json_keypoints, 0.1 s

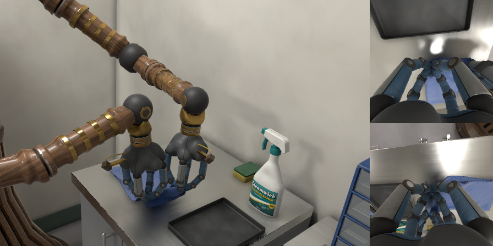R 604 -163 58, 12 2 -99, 9 100 3, 8, tips 0 -12 175, 10 -1 173, 0 15 175, -14 0 175. L 704 -93 58, -4 -11 -99, -9 -99 11, 7, tips 0 13 177, 14 -2 176, 1 -13 175, -15 0 176. Camera 759 -1070 735, -6 90 -42, 99 10 8
{"right": {"points": [589.8, -165.4, 176.8, 603.0, -176.2, 57.2, 605.6, -148.8, 58.2], "thumb": [0.0, -12.1, 174.6], "index": [10.1, -1.1, 173.3], "middle": [0.0, 15.1, 175.1], "ring": [-14.0, -0.3, 175.3]}, "left": {"points": [709.2, -79.2, 177.1, 703.2, -105.7, 59.4, 705.7, -79.4, 56.4], "thumb": [0.0, 13.5, 176.7], "index": [13.7, -1.8, 175.8], "middle": [1.5, -12.7, 175.1], "ring": [-15.3, -0.1, 176.1]}}

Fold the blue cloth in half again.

{"right": {"points": [575.3, -148.2, 186.8, 592.6, -160.0, 68.2, 594.4, -140.1, 68.2], "thumb": [0.0, 8.9, 159.7], "index": [-19.7, 0.3, 149.9], "middle": [0.0, -17.9, 150.4], "ring": [19.9, 0.0, 149.5]}, "left": {"points": [696.4, -62.7, 187.4, 694.0, -90.2, 70.2, 695.9, -70.5, 67.3], "thumb": [0.0, -10.1, 159.9], "index": [-20.3, 0.2, 149.7], "middle": [0.3, 18.2, 150.9], "ring": [19.6, -0.1, 150.0]}}
